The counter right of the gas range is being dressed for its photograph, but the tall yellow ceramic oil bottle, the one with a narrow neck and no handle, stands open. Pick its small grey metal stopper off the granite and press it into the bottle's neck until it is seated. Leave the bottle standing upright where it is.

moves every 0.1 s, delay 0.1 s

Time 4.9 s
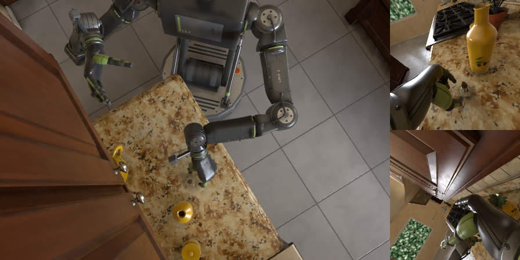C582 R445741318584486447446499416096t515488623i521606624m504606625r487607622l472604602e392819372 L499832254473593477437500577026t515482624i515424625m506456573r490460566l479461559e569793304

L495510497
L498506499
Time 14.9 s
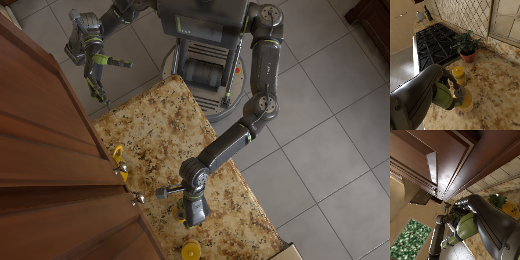C582 R445741318584486447446499416096t515488623i521606624m504606625r487607622l472604602e392819372 L489789225467593487463500593025t515481625i515426626m506456574r490459565l478461560e550768305

L501500501t500494500i500506500r500501501
Lt500494500i500506500
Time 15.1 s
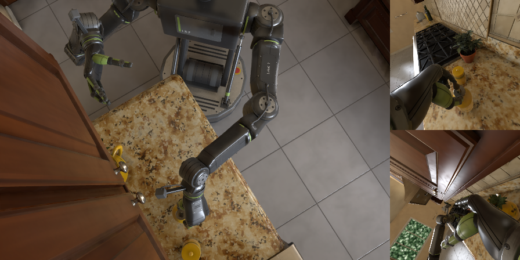C582 R444741318584486447446499416096t515488623i521606624m504606625r487607622l472604602e392819372 L489789225467593486463500593018t515477625i515430626m506456574r490459565l478461560e550768305

L501501501t500494500i500506500
L501501501t500494500i500506500
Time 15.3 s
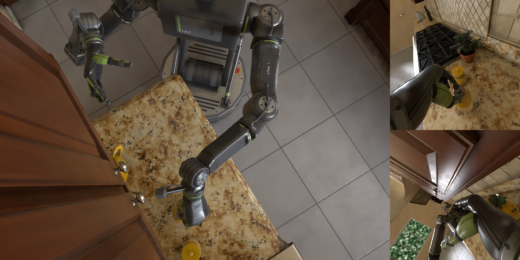C582 R444741318584486447446499416096t515488623i521606624m504606625r487607622l472604602e392819372 L489789225467593486463500593014t515474625i515433626m506456574r490460566l478461560e550768305

L500501501t499495500i500506500
Lt499494500i500506500
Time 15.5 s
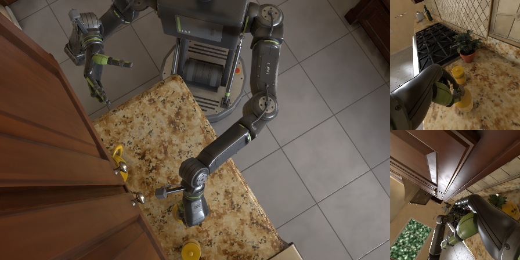C582 R444741318584486447446499416096t515488623i521606624m504606625r487607622l472604602e392819372 L489790225467593487463500593008t515470625i516437626m506456574r490460566l478461560e550769305

L501500501t500494500i501507500
L501501501t500498499i501507499
